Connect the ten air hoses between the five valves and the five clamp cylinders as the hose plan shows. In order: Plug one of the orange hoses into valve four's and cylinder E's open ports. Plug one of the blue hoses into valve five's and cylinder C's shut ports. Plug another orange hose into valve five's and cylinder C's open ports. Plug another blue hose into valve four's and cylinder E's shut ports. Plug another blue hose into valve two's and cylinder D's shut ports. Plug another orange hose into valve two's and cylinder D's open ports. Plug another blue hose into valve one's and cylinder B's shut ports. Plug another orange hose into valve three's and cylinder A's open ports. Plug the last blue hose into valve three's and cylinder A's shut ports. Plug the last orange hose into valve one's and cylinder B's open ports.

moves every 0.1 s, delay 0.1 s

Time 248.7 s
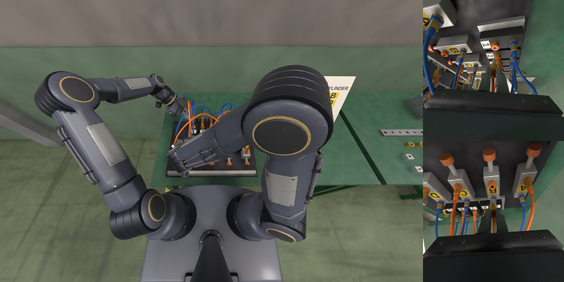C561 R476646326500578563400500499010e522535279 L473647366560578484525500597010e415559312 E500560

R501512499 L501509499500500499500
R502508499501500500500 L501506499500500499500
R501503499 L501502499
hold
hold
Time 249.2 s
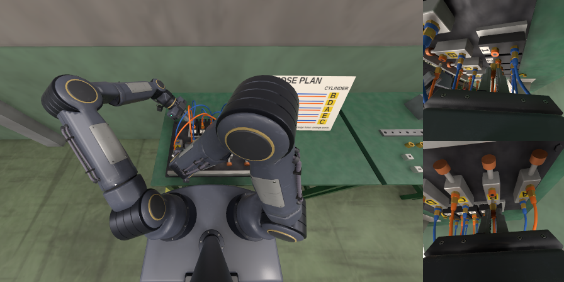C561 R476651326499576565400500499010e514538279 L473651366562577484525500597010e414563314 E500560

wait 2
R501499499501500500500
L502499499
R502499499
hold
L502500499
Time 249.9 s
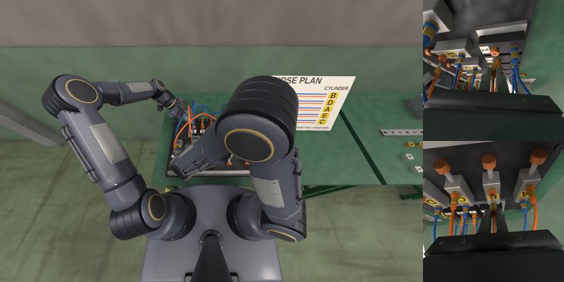C561 R476651326500575566400500499010e514538278 L473651366562577484526500597010e414563314 E500560

hold
R501500499
R501502499 L500501500
R500505499 L500504500
R500507500 L500507500
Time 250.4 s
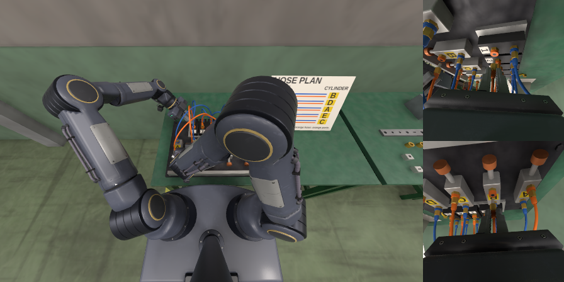C561 R476651327500575566400500499010e514539278 L473652366562577484526500597010e414563315 E500560

R500509500 L500509499
R501511499499500500500 L500511499
R501511499 L500511499
R501513499 L501513499
R501515499 L501515499
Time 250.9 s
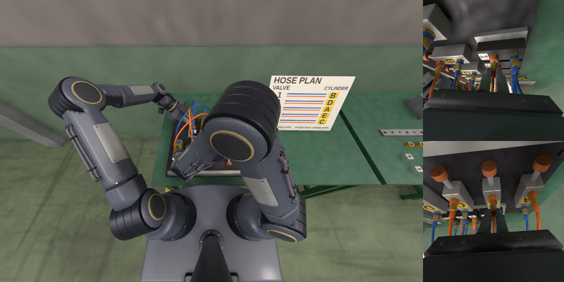C561 R476656327500575566400500499010e510541280 L473657367562576483526500597010e413566317 E500560

R501516498 L501515499
R501516499498500500500 L501515499
hold
L501512499
hold
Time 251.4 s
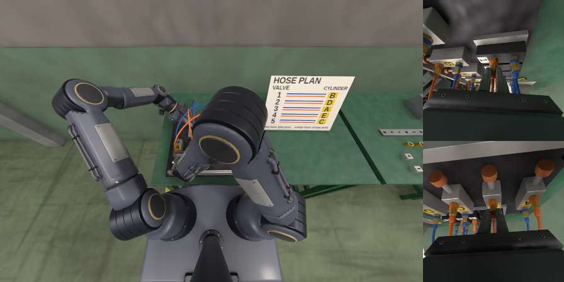C560 R476658328500574568400500500010e506543281 L473658367563576484526499597010e413568319 E500560

hold
R501506499496499500514 L501506499500500502514
R501503499 L501502499
R501502499 L501501499
R501500500 L501500499
R501495497498500501500 L500496499501500503500
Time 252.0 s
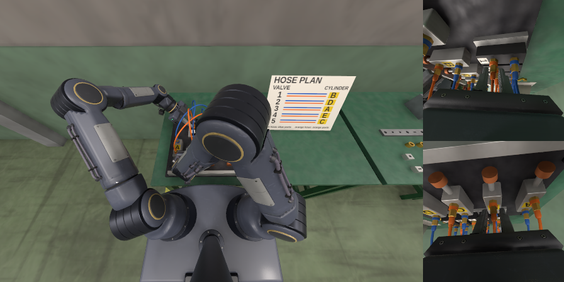C561 R476659327500576565400501499024e507543280 L473659366563576483526500597024e413568317 E500560

R501492493497500501500 L497492499501500504500
R501487491494500500500 L494488501502500506500
R500481490490500500500 L492483502502500508500
R500472490486500500500 L491474502503500512500
R500464490483501500500 L490466502504500514500
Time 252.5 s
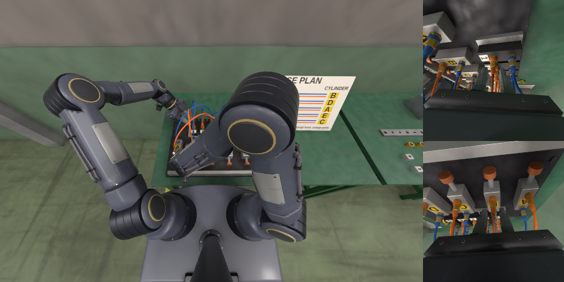C561 R476653323500582557400500499024e515539281 L470653367555582485526500597024e415563315 E500560

R500455493481501500500 L491458501505500517500
R500450495479500500500 L493453500505500518500
R502446498477500500500 L496447500505500519500
R507447498478500500500 L497445500505500520500
R516457495482501500500 L496450500504500517500
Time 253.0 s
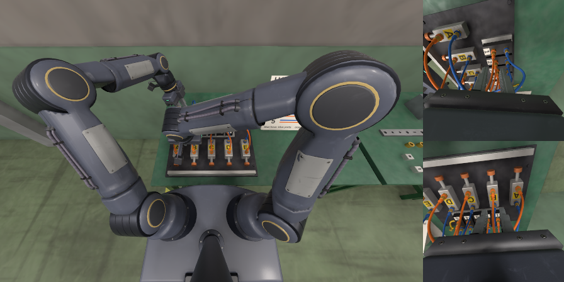C561 R476628321500597524400500500024e540534287 L466630368527596493525499597024e425547303 E500560

R526466492486501500500 L493457500503500514500
R538479491490501499500 L487474500502501508500
R547488492494501499500 L482489502
R555495495 L474505504499501499500
R556498498 L470516506498500496500
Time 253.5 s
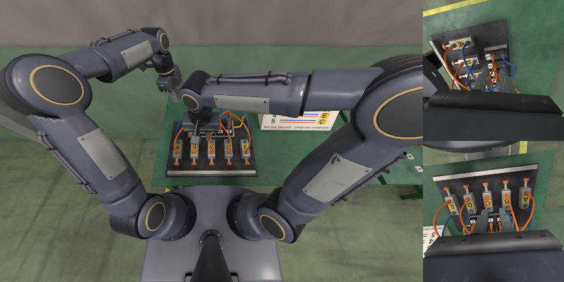C561 R493615318500600505400500501024e557532282 L459615369511599497526500597024e429541297 E500560

R550500501500499500500 L469522506499500495500
R541500503 L473520506499499496500
R529500503501499499500 L481514504
R520500503501499499500 L487510503500499499500
R510499501 L493505501
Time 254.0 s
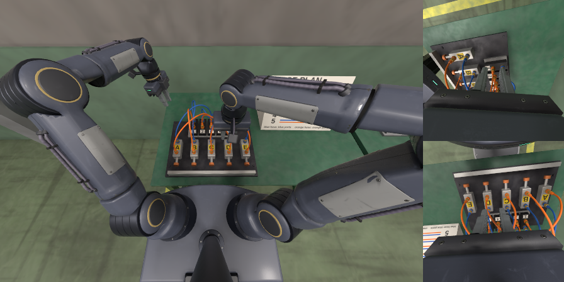C561 R514615319500600506400500500024e571531268 L446624372517598495525501597024e423545300 E500560

hold
hold
hold
hold
hold
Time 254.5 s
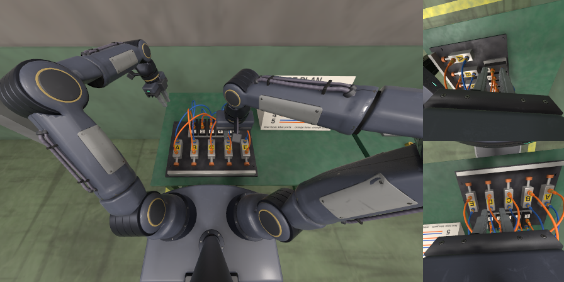C561 R516615319500600506400500500024e572531267 L444625373517598495525500597024e422546301 E500560

hold
hold
hold
hold
hold
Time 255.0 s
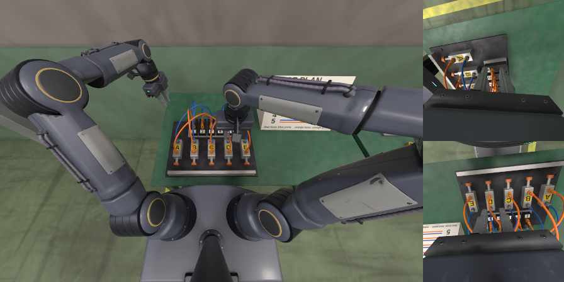C561 R516615319500600506400500500024e572531267 L445625373517598495525500597024e422546301 E500560

done
